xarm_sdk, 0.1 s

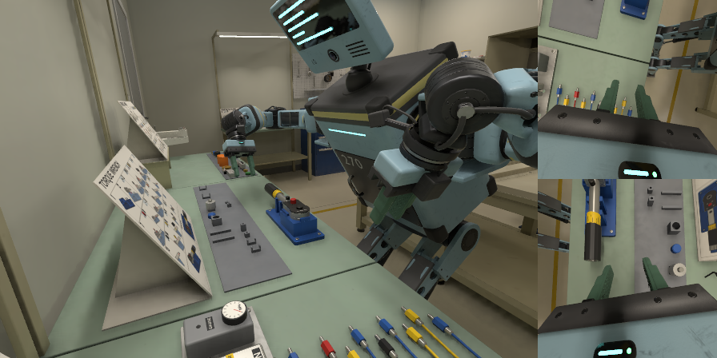R 408 -267 117, 0 56 -83, 97 19 13, 52. L 315 319 174, 0 -46 -89, -100 0 0, 30. Base. Camera 631 651 368, -31 -91 -28, -94 34 -6
right.set_servo_cartesian([408.3, -267.5, 116.8, 170.9, -33.0, 106.0])
right.set_gripper_position(402)
left.set_servo_cartesian([315.1, 319.3, 173.9, -179.8, -27.6, -89.8])
left.set_gripper_position(232)
base.move(0.0, 0.0, 0.0)

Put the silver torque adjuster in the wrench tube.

right.set_servo_cartesian([424.2, -268.1, 120.6, 171.2, -24.7, 107.3])
left.set_servo_cartesian([315.2, 319.4, 173.7, -179.8, -27.7, -89.8])
base.move(0.0, -0.1, 0.0)
